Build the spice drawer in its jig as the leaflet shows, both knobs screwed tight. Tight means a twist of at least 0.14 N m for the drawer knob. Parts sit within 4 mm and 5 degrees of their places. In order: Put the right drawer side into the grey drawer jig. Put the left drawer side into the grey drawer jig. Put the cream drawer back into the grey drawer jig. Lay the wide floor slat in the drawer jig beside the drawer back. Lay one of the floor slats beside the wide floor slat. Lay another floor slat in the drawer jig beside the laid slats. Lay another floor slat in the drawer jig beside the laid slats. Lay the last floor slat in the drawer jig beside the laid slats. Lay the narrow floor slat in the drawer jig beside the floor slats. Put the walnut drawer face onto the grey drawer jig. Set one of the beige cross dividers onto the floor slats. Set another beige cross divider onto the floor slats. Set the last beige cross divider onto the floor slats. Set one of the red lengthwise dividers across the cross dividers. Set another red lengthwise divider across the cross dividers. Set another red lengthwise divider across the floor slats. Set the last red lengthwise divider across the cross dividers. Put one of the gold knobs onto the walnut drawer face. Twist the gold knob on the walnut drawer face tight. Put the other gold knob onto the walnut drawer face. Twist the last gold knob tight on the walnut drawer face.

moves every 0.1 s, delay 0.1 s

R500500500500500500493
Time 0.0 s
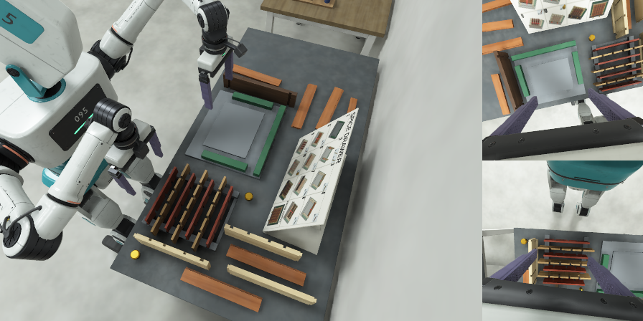C560 R435695353500600500544500590128e398653291 L486681418499600499457499410128e446625482

R501502496e497498497
R502504490500499500478e492494493
R505508482e486492489
R509513473500499500481e481492486
R512517465500498500500e481499484
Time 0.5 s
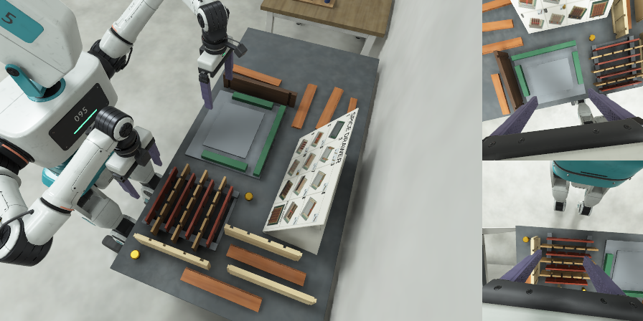C560 R436698347500600500543500590096e395651289 L486681418499600499457499410128e447625482

R514518460500497500482
R515519459
R515519459500498500482
R514519460500497499500
R513519461499497499488
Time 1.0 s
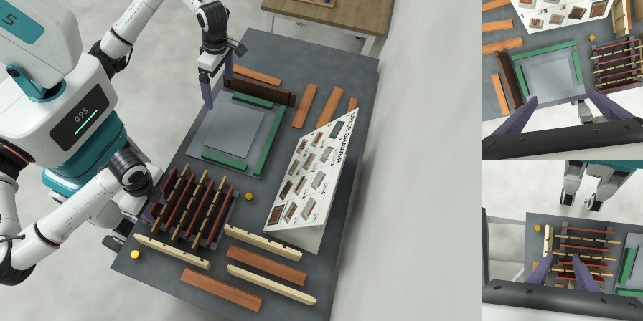C560 R445709323500600501538499592051e386657279 L486681418499600499457499410128e446625482

R512521464
R510526470499499500495
R507528478500499500500
R505526485500499499500
R502523491
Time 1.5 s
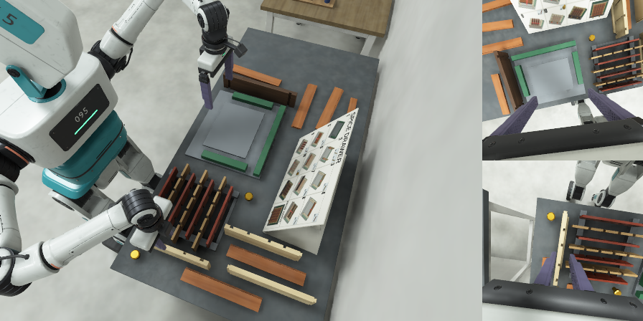C560 R450721309500600501536499593034e383663276 L486681418499600499457499410128e446625482

R501521496e498505498
R501516499
R501511500500500500503
R501507500
hold
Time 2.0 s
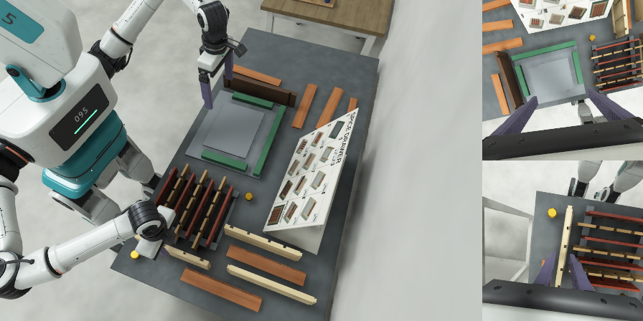C560 R450730308500600501535499594034e382666275 L486681418499600499457499410128e446625482

R500500500500500500497
hold
hold
hold
hold
R500504500
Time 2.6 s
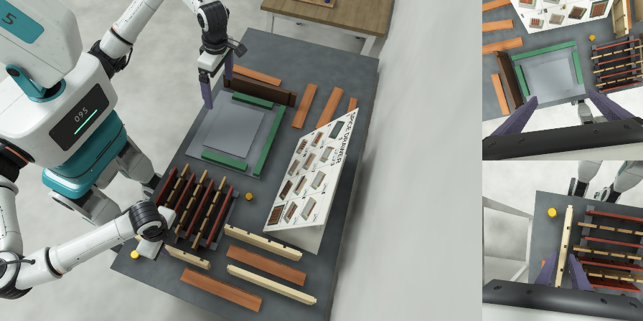C560 R450730308500600501535499594032e382667275 L486681418499600499457499410128e446625482

R500508500
R500513500
R500516501
R499516501499500500500
R499514500
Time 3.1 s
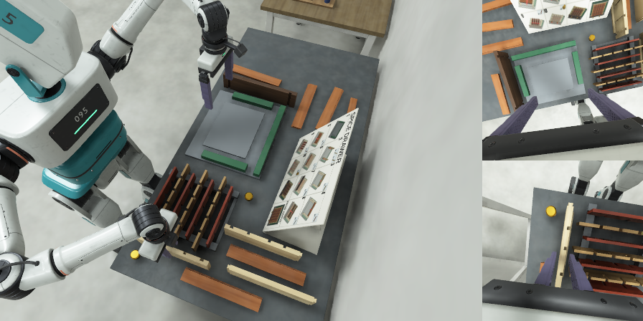C560 R450736308500600500535500594032e382669275 L486681418499600499457499410128e446625482

R500512500
R500511500
R500508500
R500505500
hold
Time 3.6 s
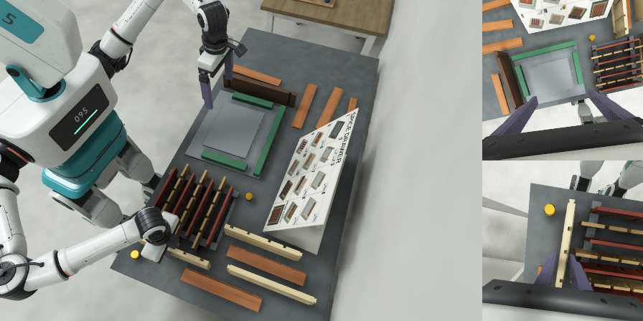C560 R450742308500600500535500594032e383672275 L486681418499600499457499410128e446625482

hold
R500500500500500500468
hold
hold
hold
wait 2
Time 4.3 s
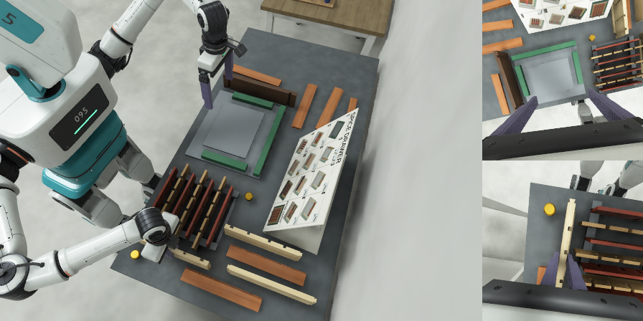C560 R450742308500600500535500594015e383672275 L486681418499600499457499410128e446625482

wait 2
R500493500
R500484500
R500471500
R500462500
R497457502501501500500
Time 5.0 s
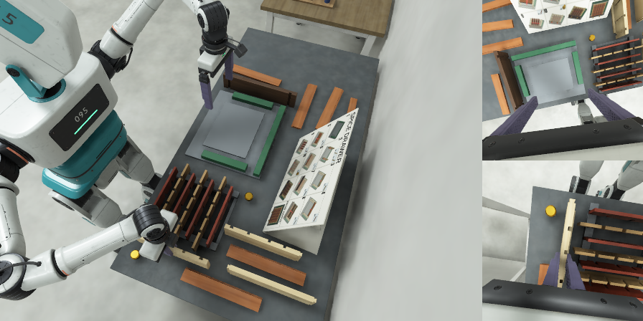C560 R450736308500600500535500594014e382669275 L486681418499600499457499410128e446625482

R493458504501503500500
R483467509500509500500
R473478515500515500500
R469490519500517500500
R469497520500517501500e486494494
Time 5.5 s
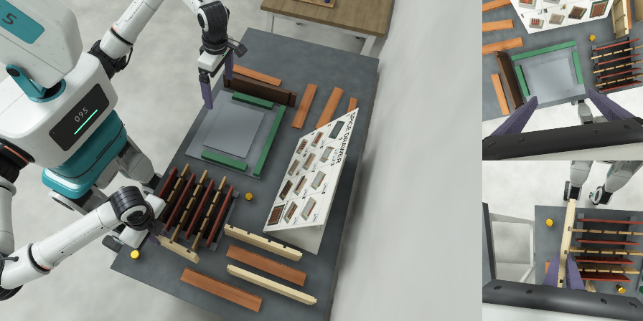C560 R443717312501600500547499588014e379661274 L486681418499600499457499410128e446625482

R470500520501517501500
R472500520501517501500
R474500518501516501500
R477500516500514501500
R481500513500511500500
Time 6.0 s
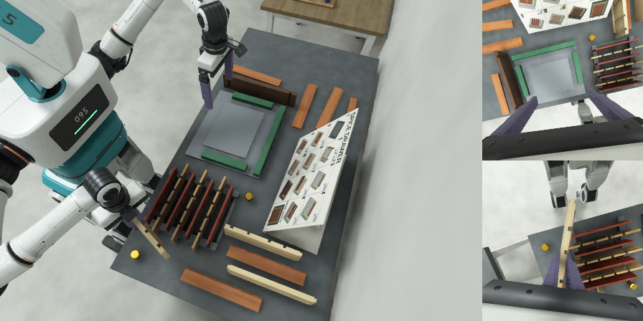C560 R428716322501600500573500569014e372659271 L486681418499600499457499410128e446625482

R484500510501509500500
R488500507501507501500
R491499505500504501500
R495499503500502500500
hold
